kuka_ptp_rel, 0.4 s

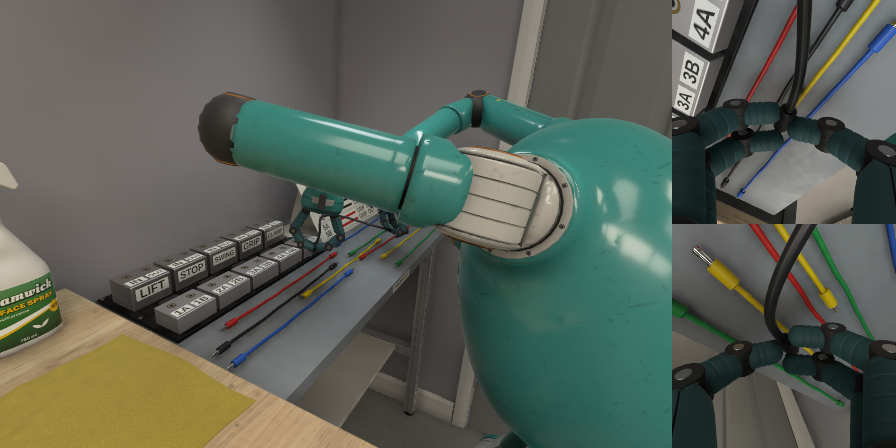R joints 116 54 -96 119 -96 85 -65, 441 -147 911, 20 -28 -94, 88 -38 30, 1, tips 0 -10 129, 12 11 131, -12 6 130. L joints 110 57 -84 112 -87 89 -59, 449 139 935, 5 17 -98, -73 -66 -15, 3, tips 0 11 129, 12 -10 130, -12 -8 129. Torso joints 441. Base. Camera -106 659 1262, 65 -69 -33, -72 -69 3

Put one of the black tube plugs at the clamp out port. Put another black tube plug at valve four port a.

R: PTP_REL {A1 -2.18, A2 3.06, A3 6.10, A4 1.15, A5 -4.33, A6 -9.21, A7 17.04}
R: GRIP(0.0)
L: PTP_REL {A1 -6.53, A2 4.19, A3 8.16, A4 -11.09, A5 -1.77, A6 -19.81, A7 -12.89}
L: GRIP(0.0)
L: SET_thumb({thumb_x 0.0, thumb_y -5.0, thumb_z -4.0})
L: SET_index({index_x 0.0, index_y 3.9, index_z -2.9})
L: SET_middle({middle_x 0.0, middle_y 3.9, middle_z -1.8})
